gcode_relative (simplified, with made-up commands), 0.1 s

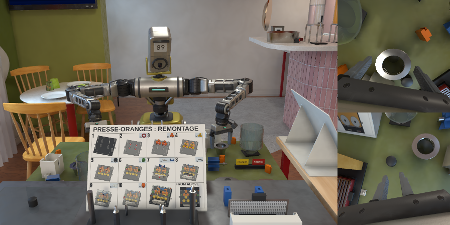R 446 -298 104, 42 15 -89, 40 -92 3, 28. L 351 346 58, 0 -1 -100, 49 -87 1, 106. Base. Camera 1909 116 762, -95 -3 -31, -3 100 -2

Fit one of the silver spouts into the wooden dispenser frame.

T2 G91 G1 X0.0 Y0.4 Z0.0 A0.0 B0.0 C0.0 S79.0
